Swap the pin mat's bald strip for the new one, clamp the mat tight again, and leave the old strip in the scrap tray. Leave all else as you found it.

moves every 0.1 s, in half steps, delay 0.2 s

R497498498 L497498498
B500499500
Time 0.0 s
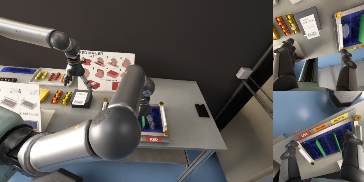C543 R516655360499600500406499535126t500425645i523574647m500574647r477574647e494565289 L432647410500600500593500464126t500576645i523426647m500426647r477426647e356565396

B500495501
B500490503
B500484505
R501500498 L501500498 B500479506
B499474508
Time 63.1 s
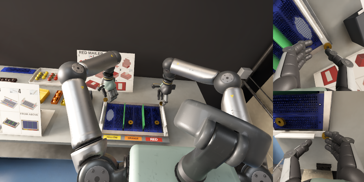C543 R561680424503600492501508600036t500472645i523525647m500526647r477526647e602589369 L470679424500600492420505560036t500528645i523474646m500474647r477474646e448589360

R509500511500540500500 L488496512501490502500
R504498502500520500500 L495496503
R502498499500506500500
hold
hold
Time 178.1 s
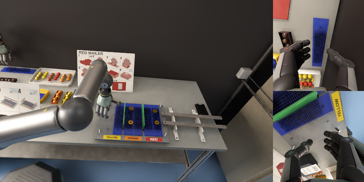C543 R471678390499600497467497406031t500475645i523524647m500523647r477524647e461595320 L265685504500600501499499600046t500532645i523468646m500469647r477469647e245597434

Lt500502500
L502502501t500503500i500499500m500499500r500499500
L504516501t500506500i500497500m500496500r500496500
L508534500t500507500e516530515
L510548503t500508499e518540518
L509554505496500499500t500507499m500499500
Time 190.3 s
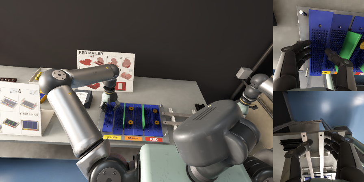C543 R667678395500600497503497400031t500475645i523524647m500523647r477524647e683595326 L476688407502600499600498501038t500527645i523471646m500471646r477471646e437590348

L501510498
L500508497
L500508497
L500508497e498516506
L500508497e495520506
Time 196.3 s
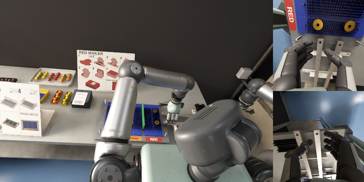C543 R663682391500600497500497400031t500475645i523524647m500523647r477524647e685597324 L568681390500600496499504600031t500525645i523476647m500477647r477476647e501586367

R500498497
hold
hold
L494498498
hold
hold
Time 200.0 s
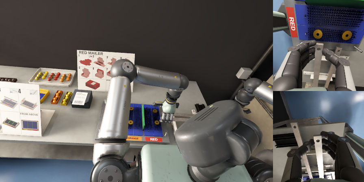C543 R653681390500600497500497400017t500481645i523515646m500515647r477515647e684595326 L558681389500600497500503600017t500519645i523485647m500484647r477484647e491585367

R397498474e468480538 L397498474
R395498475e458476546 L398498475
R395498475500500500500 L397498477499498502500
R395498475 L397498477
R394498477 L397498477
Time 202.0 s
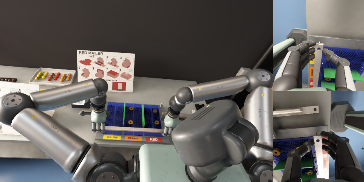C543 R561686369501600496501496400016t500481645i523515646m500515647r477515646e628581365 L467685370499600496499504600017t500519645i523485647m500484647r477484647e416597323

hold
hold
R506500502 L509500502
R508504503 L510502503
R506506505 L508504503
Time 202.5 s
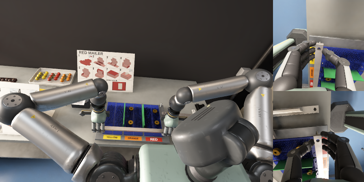C543 R560686369501600496501496400016t500481645i523515646m500515647r477515646e628581365 L466685370499600496499504600017t500519645i523485647m500484647r477484647e416597323

R505508504 L506508502
R503508502 L504508501
R502508501 L504508501
R504510501 L504508501
R504510501i500492497r500488495 L506508499
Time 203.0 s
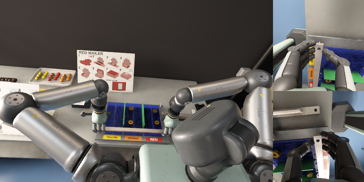C543 R561688370501600496501496400016t500481645i523515646m500515647r477515646e628582366 L467687370499600496499504600017t500519645i523485647m500484647r477484647e416598325

R504508501 L506508499
R503508500 L504508501
R502510501 L504506501
R503510502 L504506501
R504508501 L504508501
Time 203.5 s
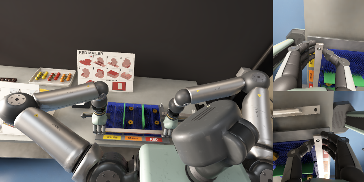C543 R561691370501600496501496400016t500481645i523515646m500515647r477515646e627584367 L467690370499600496499504600017t500519645i523485647m500484647r477484647e416599325

R504508501 L504508501
R504510501 L506508499
R503510502 L504508501
R503508502 L504508501
R504508501 L504508501
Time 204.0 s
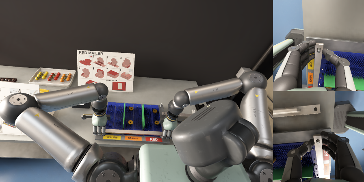C543 R561695370501600496501496400016t500481645i523515646m500515647r477515646e627586368 L467693370499600496499504600017t500519645i523485647m500484647r477484647e416600326

R504508501 L506508499
R504508501 L506506499
R501498498500500500500 L501498498
R503496500 L503498500
hold
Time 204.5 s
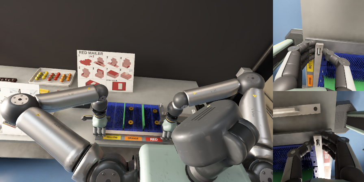C543 R561697370501600496501496400016t500481645i523515646m500515647r477515646e626588369 L467696370499600496499504600017t500519644i523485647m500484647r477484647e416601327

hold
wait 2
L501498498
hold
hold
Rt500518493m500487495
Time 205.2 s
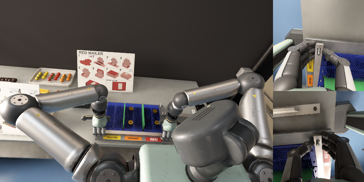C543 R561697370501600496501496400016t500481645i523515646m500515647r477515646e626588369 L467695370499600496499504600017t500519644i523485647m500484647r477484647e416601326

hold
R503498502t500510497i500496499m500493498r500494498 Lt500489496i500506498m500506498r500506498
R503498502503502500500t500501500i500499500m500499500r500499500 L503498500t500499500i500501500m500501500r500501500
R505498504503504500500t500499500i500501500m500501500r500501500 L506498499500498500500t500501500i500499500m500499500r500499500
R505498504501504498500 L506500499500496500500
R503490502i500501500m500501500r500501500 L503492500t500500499i500499500m500499500r500499500
R504472501500498500500t500500499i500501500m500501500 L503472500500502500500t500501500i500499500m500499500r500499500
R506448499t500496499i500505499m500505499r500504499 L504450498t500504500i500495500m500495500r500496500
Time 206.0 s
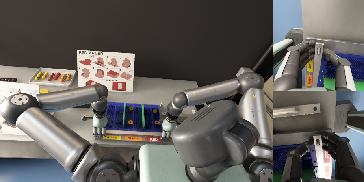C543 R561697370501600496499496400020t500479645i523516647m500517647r477517647e626588369 L467696370499600496497504600020t500521645i523483647m500483647r477483647e416601327

R504424498t500495500i500507500m500507500r500506500 L504430498t500505500i500493499m500493499r500494499
R513424500500508500500t500496500m500506500 L513428503502490501500t500504500m500495499e515452494
R531440509500526500500 L531444512502474501500r500497500e527444511
R557464518500546500500 L555466520500454500500i500499500m500499500e536458535
R578486527499566502500 L577486528500434500500e547472556
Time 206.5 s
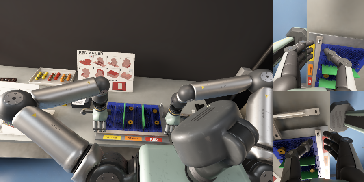C543 R563681371501600497495497400030t500475645i523522647m500523647r477522646e630580364 L469681371499600497493503600030t500525645i523477646m500477646r477477646e417595324

R593498533499580502500e583518470 L589498535500420500500e556478568
R599500535500586500500e584520466 L596500536500414500500
R600498534503588500500e578524464 L597498534500412500500
R598498533501588498500e575526462 L597498534501410498500
R600498534500588500500e560510455 L596498536503410500500
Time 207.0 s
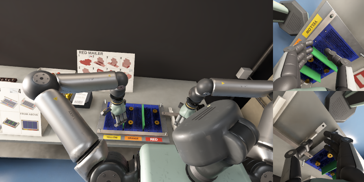C543 R586678380498600496432496427031t500475645i523523647m500524647r477523647e651582356 L492678380501600497431503572031t500525645i523477646m500477646r477476647e431586339

R599500535500588500500e552506455 L593498536502412501500
R597498534500588500500e549516462 L596498536501412498500
R597498534501588498500e544526468 L596498536501412498500e583496546
R600498537501590498500e539526469 L596498536503410500500e591492542
R599500535501588498500e532524474 L594498535503410500500e591504539
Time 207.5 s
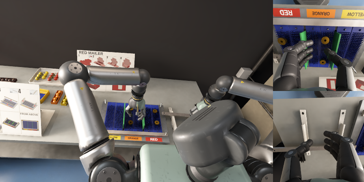C543 R613678390496600499400496503031t500475645i523523647m500524647r477523647e669587343 L519678390503600499400503496031t500525645i523477646m500477646r477476647e451585356

R597498534501588498500e525520481 L596500536503412500500e593512536
R594498535501588498500e518518486 L594500535501412498500e601504527
R595498537501588498500e513516493 L594498535501412498500e604508522
R594498535500586500500e507514498 L592496535503414500500e603520521
R587500531501580498500 L584500532502420501500e599528515
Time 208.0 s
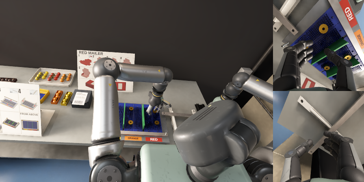C543 R641678401497600502437496578031t500475645i523523647m500524647r477523647e678593335 L546678401502600502437503422031t500525645i523477646m500477647r477476647e478585365

R575504527500570497500 L571502526502430501500e590528508
R555510520500552497500 L554506519503446500500
R530520510501530498500 L531512512501468498500
R510520503501514498500 L515514504501484498500
hold
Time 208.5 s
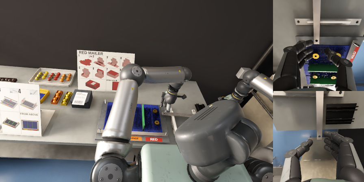C543 R662680409499600503496497600031t500475645i523523647m500524647r477523647e679597336 L566679409500600503496503400031t500525645i523477646m500477646r477476647e502591369

hold
hold
R498498499
R498506499 L500504500
R498518499 L502518501
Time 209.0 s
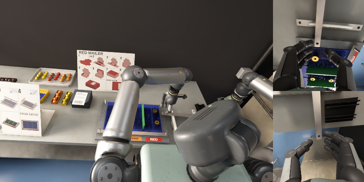C543 R663683410500600503500497600031t500475645i523523647m500524647r477523647e680598336 L567681409500600503500503400031t500525645i523477646m500477647r477476647e504593369

R497532500500502500500 L503534502
R499542502 L502544504500502500500
R499542502 L502544504
R498532499 L500534500
R498520496 L498522496
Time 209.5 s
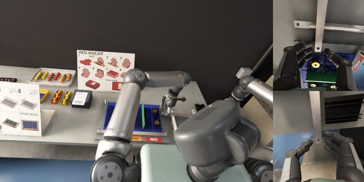C543 R663691410500600503501497600031t500475645i523523647m500524647r477523647e680601337 L568689410500600503500503400031t500525645i523477646m500477647r477476647e506598370

R498506496
L497500498
hold
hold
Rt500503500i500497500m500496500r500497500 Lt500497500i500503500m500503500r500504500
Rt500505500i500495500m500494500r500495500 Lt500495500i500505500m500505500r500505500
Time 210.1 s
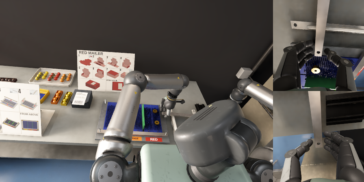C543 R663695410500600503500497600031t500475645i523523647m500524647r477523647e680603338 L568693411500600503499503400031t500525645i523477646m500477647r477476647e507601371

Ri500495500 Lr500505500
Rt500505500i500495500m500494500r500495500 Lt500495500i500505500m500505500r500506500
Rt500505500i500495500m500494500r500495500 Lt500495500i500505500m500505500r500505500
Rt500505500i500495500m500494500r500495500 Li500505500m500505500r500506500
Rt500499500i500499500m500499499r500495500 Lt500499500i500501500m500501500r500501500
Rt500507498i500497499m500495498r500497499 Lt500493497i500503498m500503498r500504498
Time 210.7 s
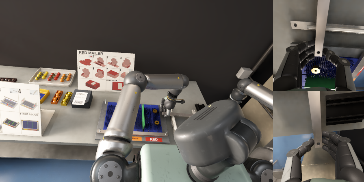C543 R663695410500600503500497600020t500480645i523518647m500517647r477518647e680603338 L568693411500600503499503400021t500520645i523482647m500482647r477482647e507601371

Rt500514494i500493497m500492496r500494497 Lt500486494i500506497m500506497r500507497
Rt500521491i500490496m500489496r500492496 Lt500481491i500509496m500510496r500510495
R497490498 L500490497t500482492i500509497r500510496
R497470498i500490496m500489496r500491497 L500472497
R494450498e493476500 L494454498e502470491
R488432499 L486440499
R469436501 L465446503
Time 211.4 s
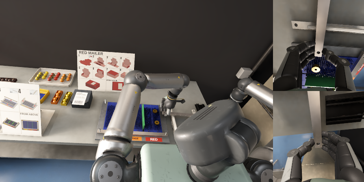C543 R663693410500600503501497600017t500481645i523516647m500516647r477515646e680603338 L569691411500600503500503400017t500518644i523484646m500484646r477484646e507600371

R441460508 L437468510
R418482515 L413488514
R401492520e458484546 L399496521
R396496521e451484548 L394500520e427494497
R395498518501500498500e447486550 L395498515e428492492
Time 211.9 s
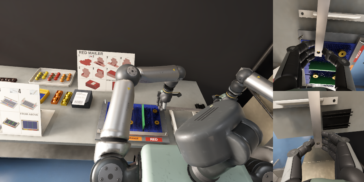C543 R651681412500600503500497600017t500481645i523516647m500515647r477515646e675596341 L557680413500600504499504400017t500518644i523484646m500483646r477485646e495593370

R394496517e438476548 L396496514e432496491
R394496517e431476551 L394498517e433500489
R393498519e430486549 L394498517e439502488
R394498520e428494548 L397498517499498502500e445500486
R394498520e424500547 L399498516e449502484
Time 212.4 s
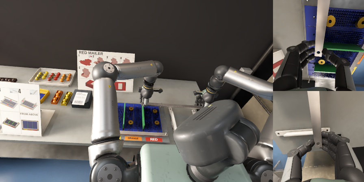C543 R622680418501600503500497600017t500481645i523516647m500515647r477515646e660590354 L528681419500600504499504400017t500518644i523484646m500483646r477485646e474591367

R394496520e419502546 L398498518e451502482
R393496519502498501500e416504541 L399498516e457504484
R390496519e408504538 L399498516e459504484
R391498520e403508534 L401498517e465506486
R393496519e400510529 L404496517e473506489
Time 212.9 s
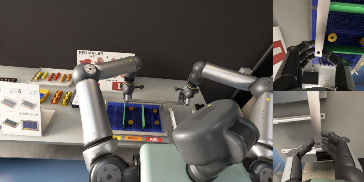C543 R593680424501600503500497600017t500481645i523516646m500515647r477515646e640589365 L499681424500600503501503400017t500518644i523484646m500484646r477485646e458591362

R398500518 L408498518e480508493
R407506517 L417500517500500500500e485508493
R429516511 L435506513e491510498
R464524505 L465516506e499514504
R489524501 L492516501
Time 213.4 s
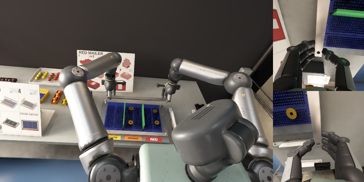C543 R565682429501600503500497600017t500481645i523515646m500516647r477515646e614591372 L471681429500600503501503400017t500518644i523484646m500484646r477485646e448593358

R503514500 L503506500
R504500498 L506498499502500501500
hold
hold
R501498496 L504498495
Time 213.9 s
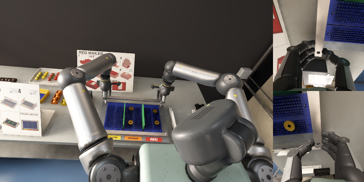C543 R560687430500600503500497600017t500481644i523516646m500516647r477515646e610595374 L466684431500600503501503400017t500518644i523484646m500484646r477485646e447595358

R503502492 L504498491
R503504490 L506500489
R502506491 L504502488
R502506494 L504504491
R501508496 L504506495
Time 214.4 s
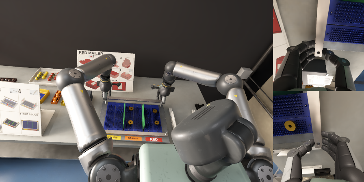C543 R560687430500600503500497600017t500481644i523515646m500516647r477515646e611595374 L466685430500600503501503400017t500518644i523484646m500484646r477485646e446595357

R501508498 L502508497
R501508498 L502508497
R502508497 L502508497
R502508497 L502508497
R502508497 L502508497
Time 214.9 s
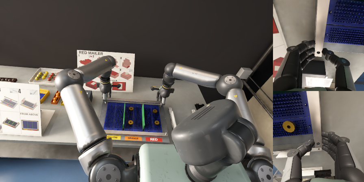C543 R560690429500600503500497600017t500481644i523515646m500516647r477515647e611597374 L466687429500600503501503400017t500518644i523484646m500484646r477485646e445596357

R502508497 L502508497
R502508497 L502508497
R501508498 L502506497
R501508498 L502508497
R501508498 L502508497
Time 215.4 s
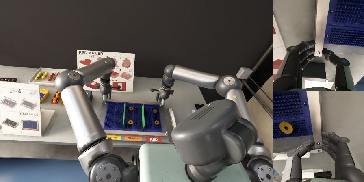C543 R560693429500600503500497600017t500481644i523515646m500516647r477515646e611598375 L466691429500600503501503400017t500518644i523484646m500484646r477485646e445598358

R502508497 L502508497
R501508496 L502508497
R501508496 L502508497
R501508498 L502506497
R501508498 L502506497
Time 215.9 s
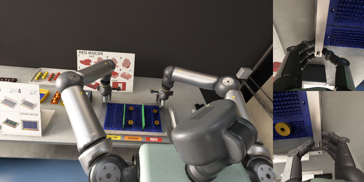C543 R560696429500600504500496600017t500481644i523515646m500516647r477515646e611600375 L466694429500600503501503400017t500518644i523484646m500484646r477485646e445599358

R502508497 L502508497
R502504497m500490497r500490496 L502506497
R502498497 L502496497
hold
hold
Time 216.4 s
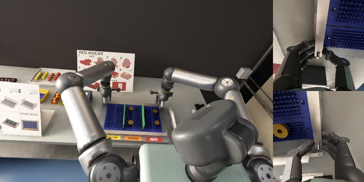C543 R560698429500600504500496600017t500481644i523515646m500516647r477515646e611601376 L466695429500600504501504400017t500518644i523484646m500484646r477485646e444600358

L502498497
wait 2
R501498498500498500500t500517493i500492497r500491496 Lt500484494m500509497r500508498
Rt500508498i500496499m500496499r500496499 L502498497500502500500t500493498i500504499m500504499r500504499
R501498498500498500500t500499500i500500501m500501500r500501500 L502498497500504500500t500501500i500499500m500499500r500500499
R502498497500498500500i500501500 L502496497r500499500
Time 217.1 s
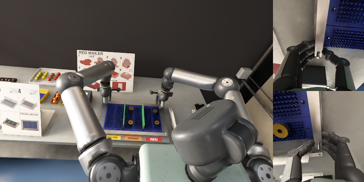C543 R560698429500600504499496600017t500481644i523515646m500516647r477515646e611601376 L466695429500600503501503400017t500518644i523484646m500484646r477485646e444600358

R502488497m500501500r500501500 L504482498500500500500m500499500
R502474497500502500500t500500499i500501500m500501500r500501500 L504460498500498500500t500501500i500499500m500499500r500499500
R502456497500504500500t500499500i500502500m500502500r500502500 L502436497t500502500i500498500m500498500r500498500
R502444494t500494500i500506500m500507500r500507500 L506424495t500505500i500495500m500495500r500494500
R504434495500500500500t500495501i500506500 L524434491500508500500i500495500m500495500r500494500
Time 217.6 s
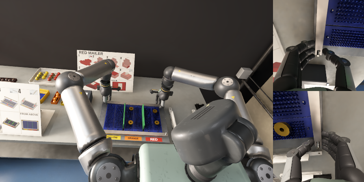C543 R560695429500600503499497600020t500480645i523517647m500517647r477517647e611600375 L467692429500600503500503400020t500520644i523482646m500482646r477483646e445599358

R508438493500496500500t500496500 L545458484500516500500t500504500r500495500
R519450489500488500500 L571478476500526500500e520478503
R532466482500480500500 L589492470500534500500e525480507
R547482471500470500500m500500499e549476485 L600498465500538500500
R558494464500462500500e562478482 L600498465500538500500
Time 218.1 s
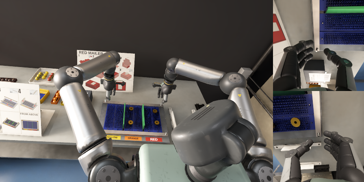C543 R561680428500600504495496600031t500475645i523523647m500524647r477523647e613592372 L475678426501600504489504401031t500525645i523477646m500477646r477477646e447591356

R564500459500458500500 L598496464500538500500
R568500457500456500500 L597496466501538498500
R568500457500454500500 L597500466500538497500
R566500457500454500500 L597500466498536499500
R568498457498454499500e564490466 L600498465500538500500e558490519
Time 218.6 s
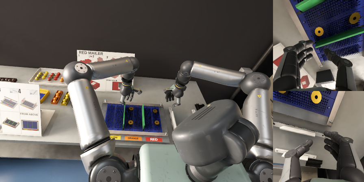C543 R577678419499600504460495592031t500475645i523523647m500524646r477524647e633586366 L503678416502600504454504412031t500525645i523477646m500476646r477476646e454587358

R570498455497454500500e561490463 L600498465501538498500e561488516
R567498455499454502500e559494462 L597498466501538498500
R567500458500454500500 L595498465500538500500
R566500460500454500500 L595498465498538499500
R564500459500454500500 L594498466500538497500
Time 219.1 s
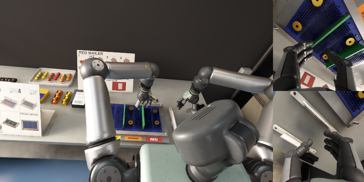C543 R596678407496600503425495566032t500475645i523523647m500524646r477524647e652583356 L530678407503600503425504434031t500525645i523477646m500476646r477476646e469584363

R566500457500454500500 L597498466501538498500
R566498457498454499500e546504452 L597498466501538498500e580494504
R562500459498456499500e540504455 L595498465500538497500e581494499
R555502461500458500500e539510459 L594498466500538497500
R544514468500466500500 L590500468501536498500
